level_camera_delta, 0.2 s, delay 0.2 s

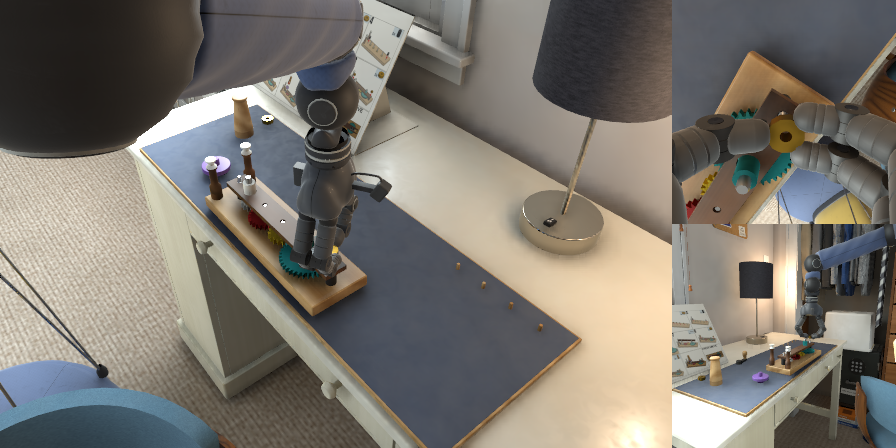R -16 602 615, -1 100 0, -39 0 -92, 14, tips 0 -21 158, 15 16 160, -15 16 160. Base. Camera 701, -1 66 75, 100 1 0

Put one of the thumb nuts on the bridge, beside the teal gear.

R500502501500500500487t500505498i500495498m500495498 B500500500
